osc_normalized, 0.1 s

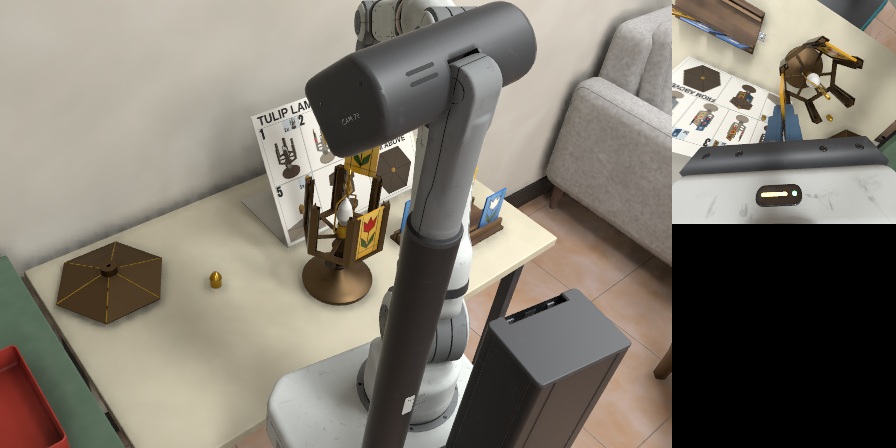R 480 -135 1079, 0 0 -100, -65 76 0, 3. Base. Camera -428 477 1826, 63 -40 -67, -47 -88 8

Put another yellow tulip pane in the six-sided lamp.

[-0.001, 0.004, -0.024, 0.000, 0.000, 0.000, 0.94, 0.000, 0.000, 0.000]
